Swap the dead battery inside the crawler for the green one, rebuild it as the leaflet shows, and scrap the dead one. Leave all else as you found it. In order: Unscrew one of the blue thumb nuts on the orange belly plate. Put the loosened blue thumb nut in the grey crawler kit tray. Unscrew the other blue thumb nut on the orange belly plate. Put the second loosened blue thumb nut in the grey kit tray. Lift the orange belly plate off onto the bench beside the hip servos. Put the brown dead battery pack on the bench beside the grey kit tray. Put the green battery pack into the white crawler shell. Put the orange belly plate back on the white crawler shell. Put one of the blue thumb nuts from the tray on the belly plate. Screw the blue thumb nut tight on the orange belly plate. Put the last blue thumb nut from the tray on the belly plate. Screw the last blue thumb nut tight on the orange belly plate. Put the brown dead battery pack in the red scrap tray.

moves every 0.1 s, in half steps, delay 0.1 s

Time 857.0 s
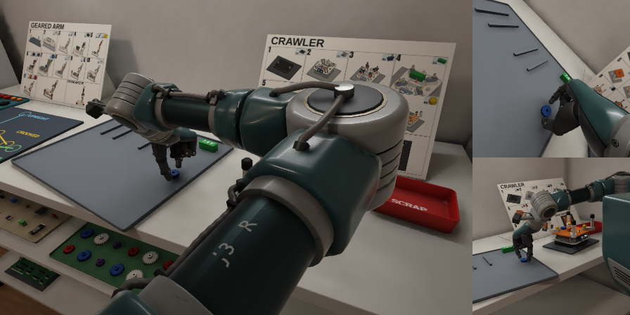C531 R464585380499600499526501597020t515522624i515570625m507545564r490542556l478542551e524529304

R552406490m499500506r500499504l501497504e529454460
R570412487m500500506r500500503l501498504
R587422485m500500502r500500502l500500503
R596434481m500500502r500500502
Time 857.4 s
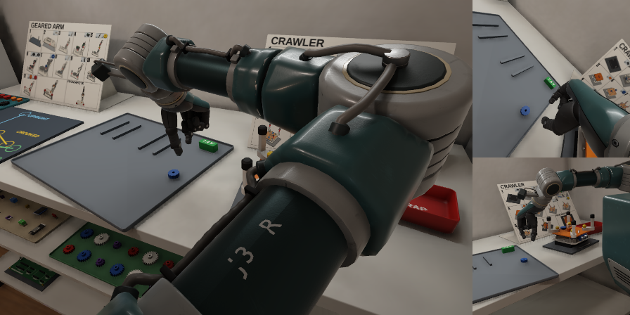C531 R473569378500600499526501597019t515523624i515570625m506544570r490540561l479539556e529522298

R602446481m500500502r500500502l500500502
R607456481m500500502r500500502e544494437
R609468482m500500502r500500502e541500436
R611480482r500500502e540508437
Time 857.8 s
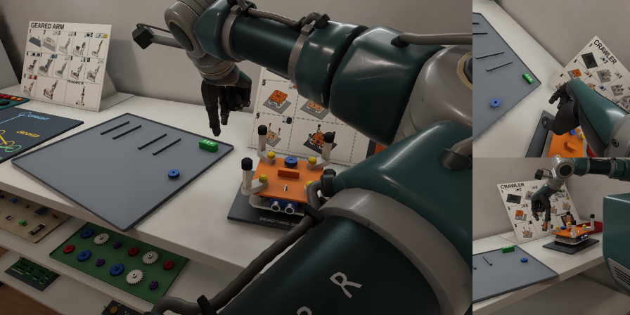C531 R494557375499600499526501597019t515523624i515570625m506544573r490540564l478539559e538520285

R608498481
R607512481
R587532485
R562544488
